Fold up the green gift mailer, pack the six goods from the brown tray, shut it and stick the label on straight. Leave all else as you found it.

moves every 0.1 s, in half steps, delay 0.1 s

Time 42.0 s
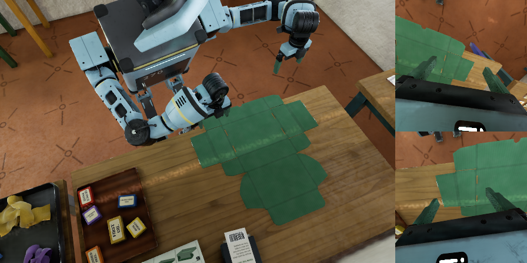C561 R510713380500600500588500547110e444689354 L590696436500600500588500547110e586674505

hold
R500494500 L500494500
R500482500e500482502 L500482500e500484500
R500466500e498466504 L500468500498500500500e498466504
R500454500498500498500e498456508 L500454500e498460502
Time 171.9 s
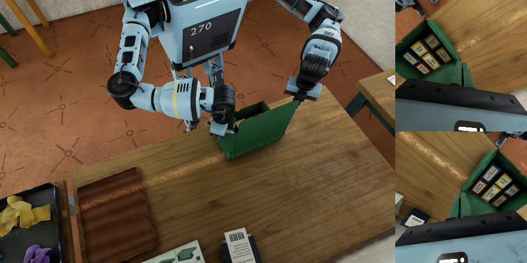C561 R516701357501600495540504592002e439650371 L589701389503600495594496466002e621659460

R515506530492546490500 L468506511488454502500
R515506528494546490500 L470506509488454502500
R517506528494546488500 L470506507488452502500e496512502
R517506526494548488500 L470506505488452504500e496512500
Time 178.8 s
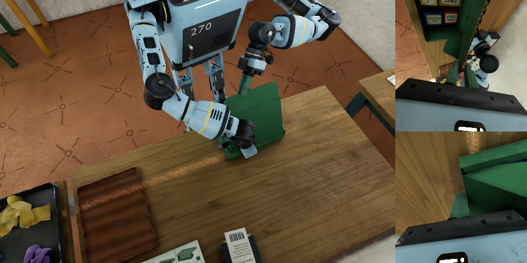C561 R543733353519598509461499592000e464655374 L535681388472571436532444424009e618659456

L502512494
hold
L504510496498500498500
R502502498500502500500 L502516498480498491500
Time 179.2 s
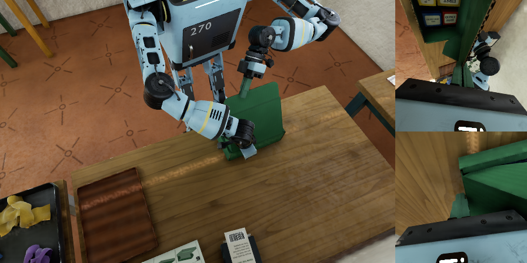C561 R543732353519598509461499592000e464655374 L535683387472570435532443424002e618661457

L500524504457498481500
R500502502502500500500 L498528506449498477500
R500502502504500500500 L500530502447498478500
R502502500504500500500 L502530498447498478500
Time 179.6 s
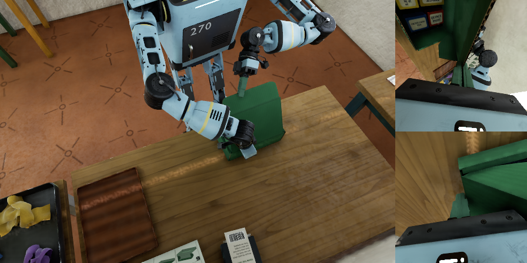C561 R543733353519598510462497592000e464655374 L534685390480550416523418447002e618668460

L502530498447498478500e489560536
R500504500502500502500 L502530498447498480500e489556536
R500504502 L504530494447498480500e487552534
R500504502502500500500 L504532494447498478500e485548530
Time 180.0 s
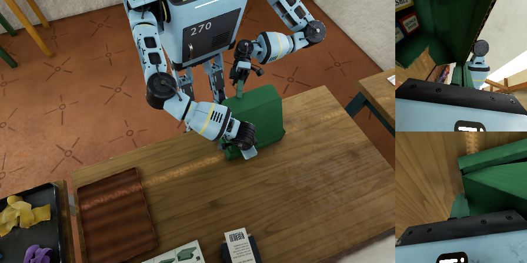C561 R543733353517598513462494592000e466656374 L534690391486513402507401486002e615681468

R500502502504500500500 L506532490445498478500e482534515
R500504502504502502500 L506530490443498476500e478528503
L508530488443498476500e472526493
R502502500502500500500 L508526486443498478515e466520485
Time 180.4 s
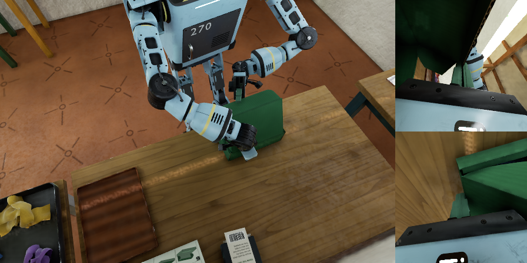C561 R543733353516597516462491592000e467656375 L534697390484472405488405530002e612690472

L506516490464498485512
hold
L502504498
L502504498504500502514
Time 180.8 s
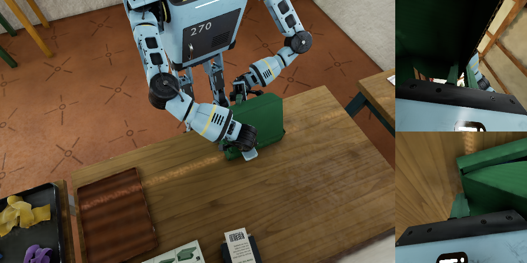C561 R543733353516597517462490592000e467656375 L535699388481454414480416550014e607693470

L502514494516500508500
L506526490534500515526
L506530490549500521500
L504528494555498522511e518490509
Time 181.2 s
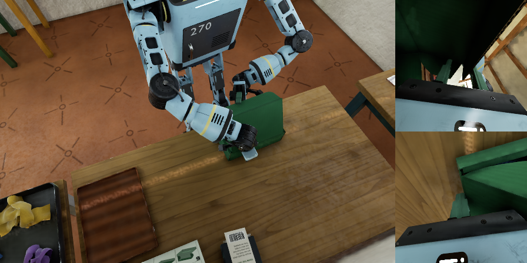C561 R543733353516597517462490592000e467656375 L535703387484468407487407534045e608693471

L500528502561498524500e520484503
R500502500496500498500 L498524508565500526500e520478497
L496516512565500528500e522468487
R500502500496500498500 L494510512565500526500e519458477
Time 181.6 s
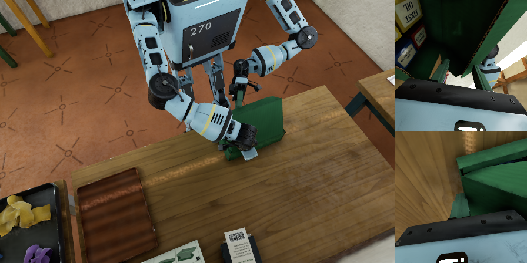C561 R543733353517597516462492592000e467656375 L535708388486510401505401490054e612690473

R500500498492500496500 L494506514565500526500e517452471
R500500498490502496500 L492506514563500524503e515448470
R500502498490502496500 L492510514555500520500e511454472
R502500498488500494500 L494512512547500519488e509462478
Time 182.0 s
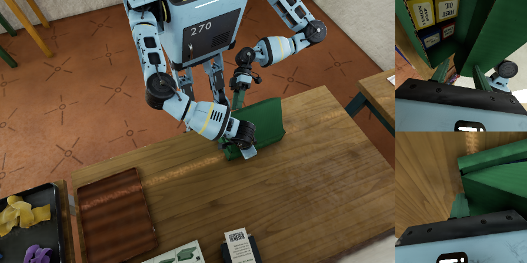C561 R543733353518598510462497592000e465655374 L534709392481550415523418447058e616680467

R502500498484500492500 L496516508541500517500e507470482
R502498494480500491500 L498516502534500513472
R502498496478500491500 L500516496528500511500
R500498496478500491500 L502518490524500509480
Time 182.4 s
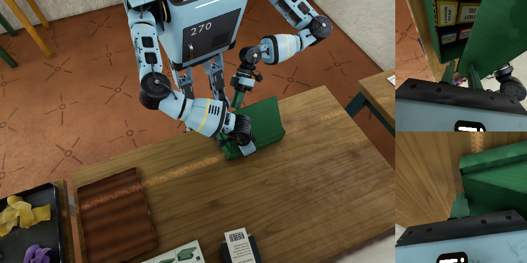C561 R543732353524597498462511592000e461654373 L533712394473568432531439427024e617674464

R502496498478500491500 L506522486522500507500
R500496498476500489500 L508526484520500507490
R500498498476500489500e484488496 L506526488516498506500
R500498498476500491500 L506526492514498504500
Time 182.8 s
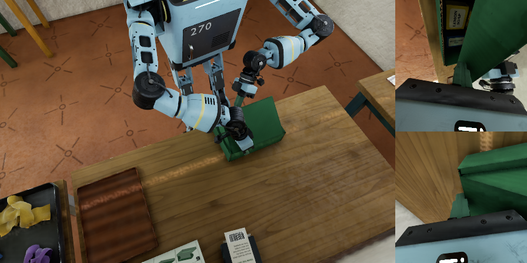C561 R544732352532593480464531588000e456651372 L533716392468576443534453419000e617671462

R500498500476500491500 L502528498512500504500
R500500500476500491500 L500528502512500504500
R500500498476500489500 L498526510516498506500
R500500498476500489500 L494522516518498505500
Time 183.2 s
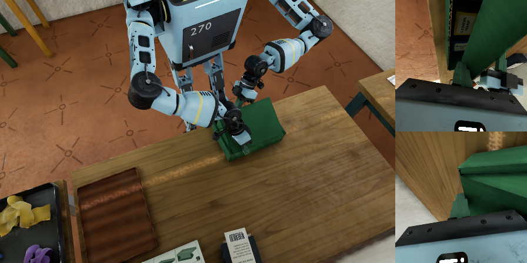C561 R544730352538585464466549580000e453651371 L533722393465580451536463414000e617672462

R500502498476502489500 L495516520516498502500
R500504500476502491500 L495506520512498498500
R500504500484500492500 L496500512506498496500
L500498502
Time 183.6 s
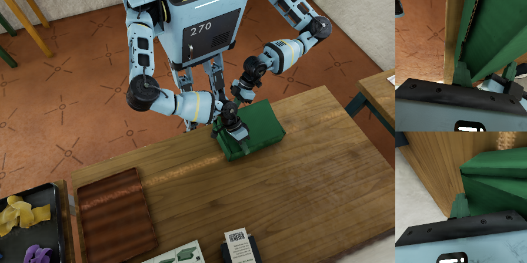C561 R544729351543575451470564571000e451655372 L531724398464585460537474411000e616672461

R498506500
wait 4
L500502498
hold
L500500498
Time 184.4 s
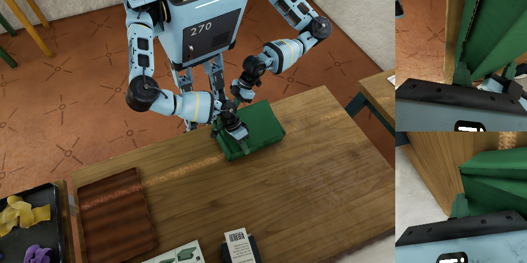C561 R544729351544574450470565570000e450655372 L531724398465585460537474411000e615672460

hold
hold
L531472517518498489500
L563444536537498477500e519420479
L575438530547498469500e507408466
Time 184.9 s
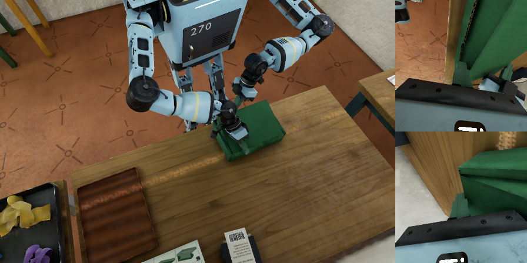C561 R544729351544574450471565570000e450656372 L536720401470590468537480409000e616669460

L572450512551498464500e485420454
L563492480539498467500
R500504498500502500500 L555532456523498469500
R502508498512504506500 L531544471511500482500
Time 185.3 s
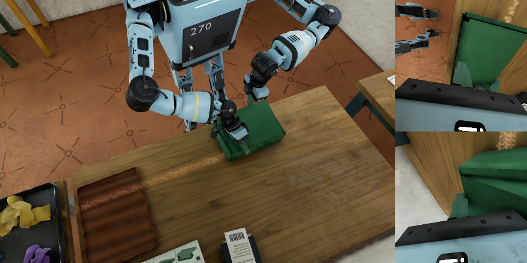C561 R544729351544574450471565570000e450656372 L550715400494600497536499407000e614654452

R504508496524506509500e524476497 L508532494
R504506498528504511500 L500528506
R502504500528502511500 L500530506
R498506500530502511500 L500532504
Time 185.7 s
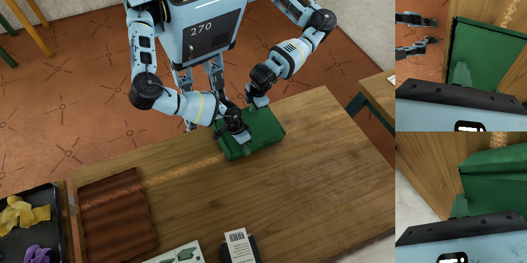C561 R545731351537585463469549581000e454652372 L553722398499600499536500407000e611656449

R500504502530500511500 L500530504
R500504504528500511500 L500526502
R498504504528500511500 L500522502
R500502502526500509500 L500514500
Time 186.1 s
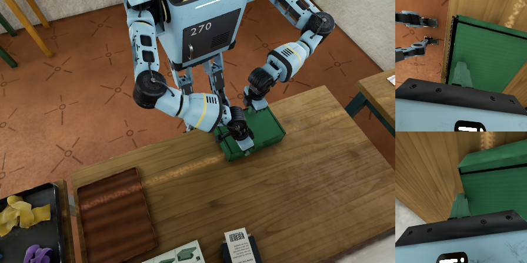C561 R544732351529594483466527590000e458650372 L552728399499600499536500407000e610659449

R500502502522500507500 L500510500
R500502502514500506500
hold
hold
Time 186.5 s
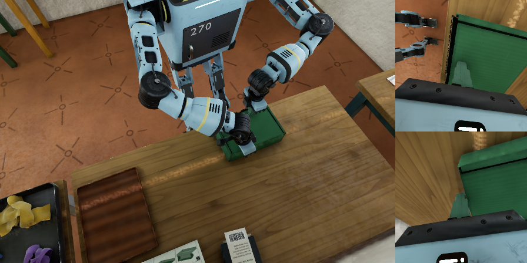C561 R544732352525597496465513593000e461652373 L552729399499600499536500407000e610660449

hold
hold
hold
R498500500
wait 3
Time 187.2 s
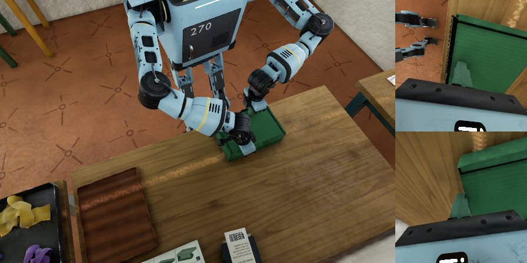C561 R544732352525597496465513593000e461652373 L552729399499600499536500407000e610660449

R491460476e490474494 L502458496500492500500
R479418455500502500514e478454491 L502420490500480500514
R459406461502518502507e458444491 L497422482500464500507
R438424486506536504507e442450492 L495452480502450500507
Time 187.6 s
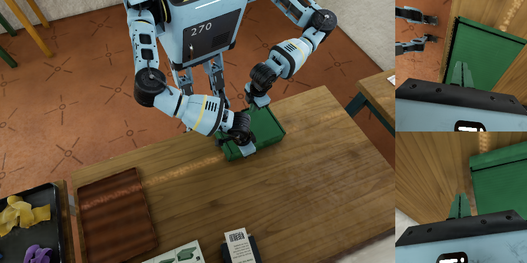C561 R541720346524597495467513594009e458647371 L553718397499600499546499411009e611656449

R434448502508548506500e442458494 L495474478502444500500
R440466508508556506505 L497480474500444500504
R444480514508560508500 L497484474500444500500e486490486
R446482514508560508504 L497486476500444500503
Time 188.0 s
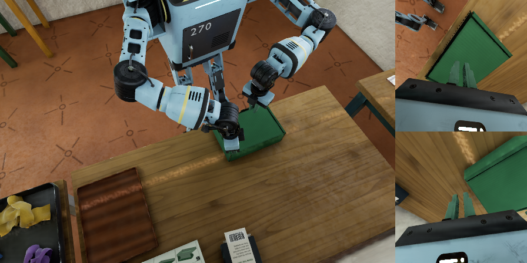C561 R527710346518598493504507600013e446637370 L552712392500600500578500438010e608653446

R446484514510560506500 L497490476500444500500
R446486516510560506504 L497492476500444500503
R446484516510560508500e468478505 L497490476500444500500
R446484514510560508505 L497490476500444500503
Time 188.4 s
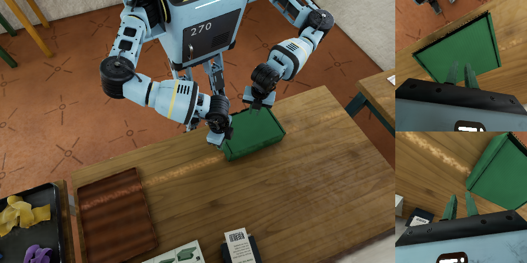C561 R515707350510599493548501588021e438634371 L551710387500600500597500477016e605652443

R446482516508560506500 L497492476500444500500
R446484516508560506504 L495492476500444500503
R446484516510560508500 L495490476500444500500e482492489
R450484515510556508500 L497490478500450500500
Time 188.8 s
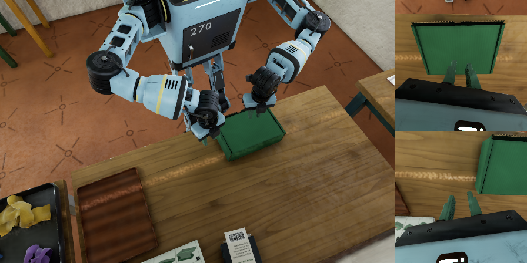C561 R503703353503600496582500557030e429630372 L550708382500600500598500519023e601652441

R470490509506536504500 L500494486500468500500
hold
R500500500
hold
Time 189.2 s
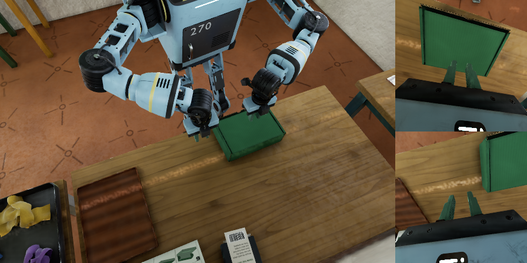C561 R498701354500600500593500538030e425629374 L550707379500600500592500538023e598651439

hold
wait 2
L500500502
hold
hold
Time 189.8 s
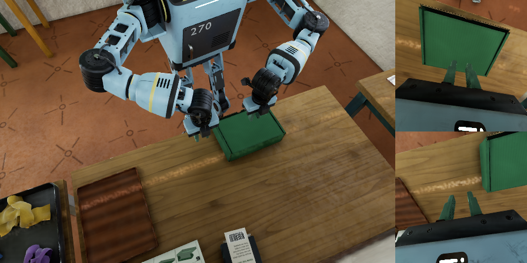C561 R498701354500600500592500538030e425629374 L550707379500600500592500538023e598651439

hold
B502498501
B507493504
B513485507
L498502494 B519478510
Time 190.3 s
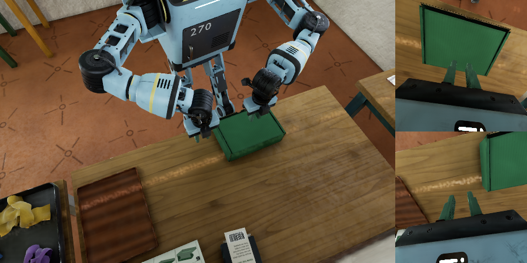C561 R498701353500600499592500539030e425629372 L551706378500600500592500539023e598651438

B525473513
B528470515
B529469515
B528470515
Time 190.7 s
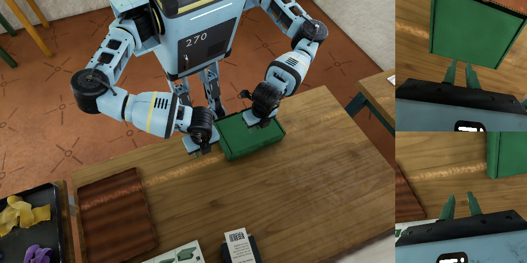C561 R498701336500600500590500543030e424629355 L549707364500600500591500542023e595651428

B525473514
R500500502 B520478511
B514485507
B508492504
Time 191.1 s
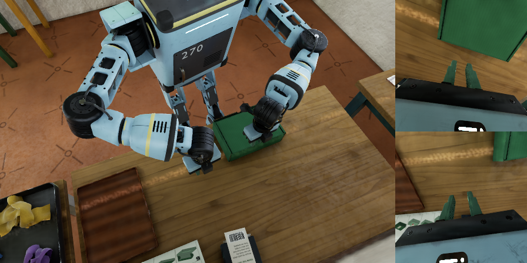C561 R498701322500600500589500546030e424629336 L548707351500600500589500546023e592651416

hold
hold
hold
hold
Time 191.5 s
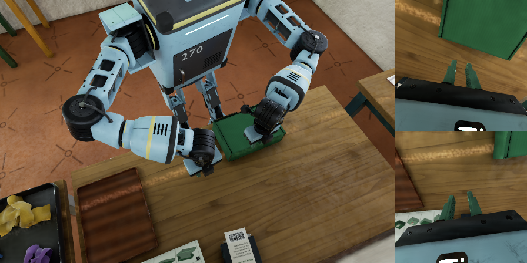C561 R499701321500600500589500546030e424629333 L549707351500600500589500546023e591651414

hold
hold
hold
hold
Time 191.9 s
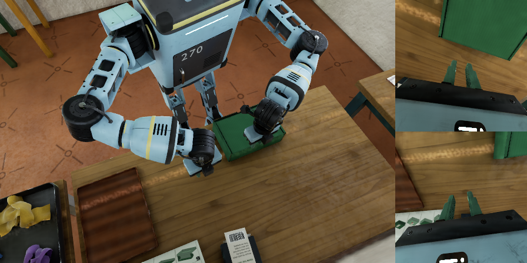C561 R499701321500600500589500546030e424629333 L549707350500600500589500546023e591651414

R515514454499516480500 L501500528500502500500
R531530405499530458500 L502500556500506500500
R535536387501536450500 L504500564500506500500
R535532385499536450500e484544502 L504498564500506500500
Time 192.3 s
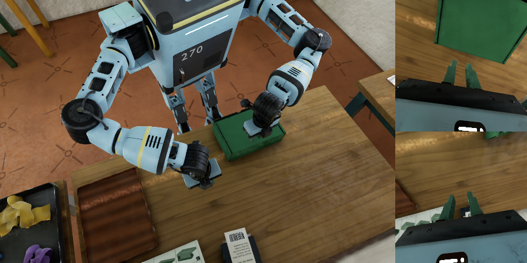C561 R503705308519598498593482533030e422633333 L549707358500600500590500544023e595652418

R535530387497536450500e494544502 L502498566500506500500
R535528385496538448500e502552502 L502498566500506500500
R533530383498538448500e514562502 L504498564502506500500
R531526389499534452500e526566501 L504498558502506500500
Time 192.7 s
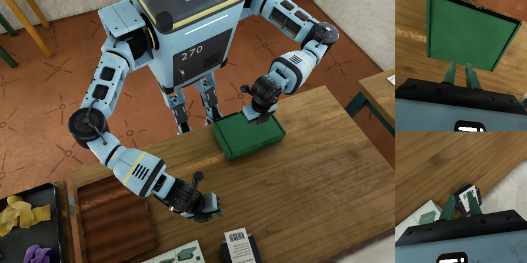C561 R511712283552584488585448508030e421644333 L549706372500600499592500540023e604653426

R518518431497522470500 L501500536
R505508476 L500500512
hold
hold
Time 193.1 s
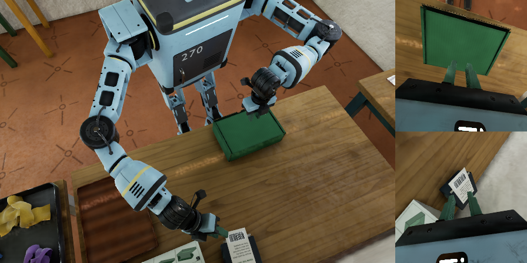C561 R514714271564574480575434498030e424653334 L550706379500600499593500538023e608653430

hold
hold
hold
L502500500
hold
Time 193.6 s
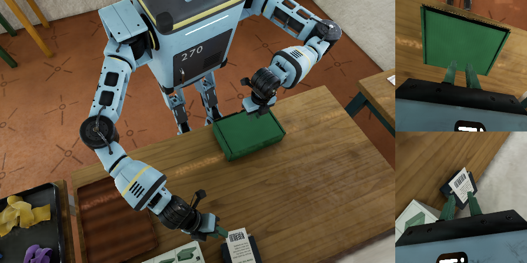C561 R514715271564574479575434498030e424653334 L550706379500600500593500538023e607653430

R502500500
hold
hold
R511518530499514478500
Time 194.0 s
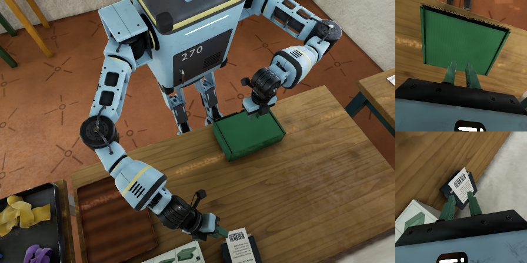C561 R514715271564574479575434498030e424653334 L550706379500600500593500538023e607653430

R520534557497526458500
R512532554499524460500
R509516534499518468500
R509516526499514472500e504480496
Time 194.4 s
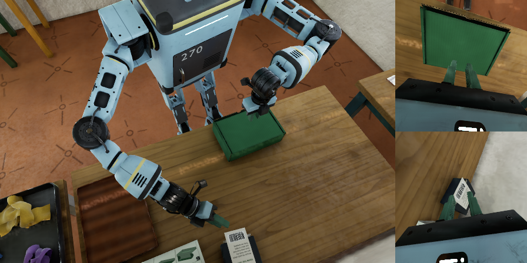C561 R517720280576556467556418489030e416657336 L550706379500600500593500538023e608653430

R505516522499514474500e510484494
R496516508499522468500
R492526498501530458500
R509526480497530454500
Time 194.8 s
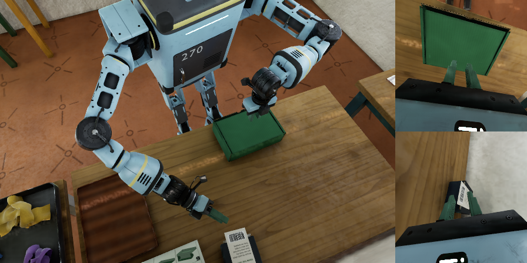C561 R517724284582537456533407483030e417656336 L550706379500600500593500538023e607653430

R529528465495526454497
R535520467495516470500
R529512477498506488497
R525502481e538506499
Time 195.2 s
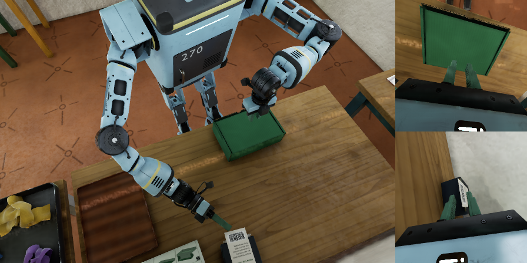C561 R522729277581514442504402482024e425672339 L550706379500600500593500538023e607653430

R522506483500500500488
R516502488
R506504496500500502489
hold
